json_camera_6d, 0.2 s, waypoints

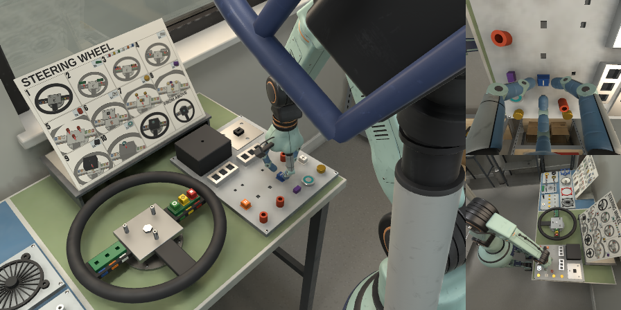R 132 36 1119, 5 74 67, -24 -65 72, 31, tips 0 -24 146, 20 12 146, -20 12 146. Base. Camera 823, -5 -73 -68
{"arm": {"position": [0.132, 0.036, 1.119], "rotation": [-0.970, 0.196, -0.144, -0.238, -0.648, 0.724], "gripper": 0.031, "thumb": [0.000, -0.024, 0.146], "index": [0.020, 0.012, 0.146], "middle": [-0.020, 0.012, 0.146]}, "base": [0.000, 0.000, 0.000]}

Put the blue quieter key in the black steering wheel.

{"arm": {"position": [0.133, 0.043, 1.126], "rotation": [-0.970, 0.196, -0.144, -0.238, -0.648, 0.723], "gripper": 0.031, "thumb": [0.000, -0.024, 0.146], "index": [0.020, 0.011, 0.146], "middle": [-0.021, 0.012, 0.146]}, "base": [0.000, 0.000, 0.000]}
